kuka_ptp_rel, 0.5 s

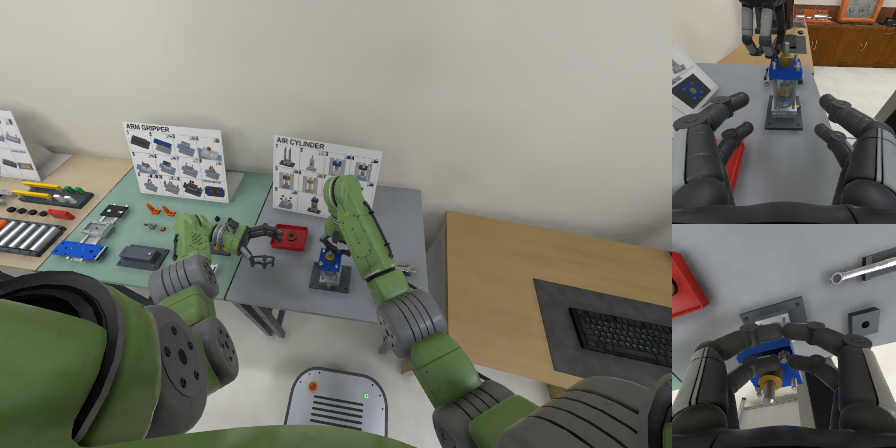R joints -31 5 58 41 132 131 -92, 500 53 152, 0 0 -100, -26 -97 0, 0, tips 18 -8 131, 18 6 131, -18 12 131, -18 -12 130. L joints 39 16 46 8 134 -165 41, 461 259 160, 0 -97 -26, -100 0 0, 72, tips 18 44 147, 18 -44 147, -18 -43 147, -18 44 146. Torso joints 809. Base. Camera 106 13 826, 58 8 -81, 14 -99 0

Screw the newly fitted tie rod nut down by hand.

R: PTP_REL {A1 0.41, A2 -0.77, A3 -1.72, A4 3.84, A5 -1.66, A6 2.49, A7 17.24}
R: SET_thumb({thumb_x 0.0, thumb_y 4.1, thumb_z -2.7})
R: SET_index({index_x 0.0, index_y -6.3, index_z -2.8})
R: SET_middle({middle_x 0.0, middle_y -6.5, middle_z -3.1})
R: SET_ring({ring_x 0.0, ring_y 5.7, ring_z -2.3})
L: PTP_REL {A1 0.02, A2 -0.04, A3 0.07, A4 -0.05, A5 0.03, A6 -0.04, A7 0.01}
L: GRIP(71.9)
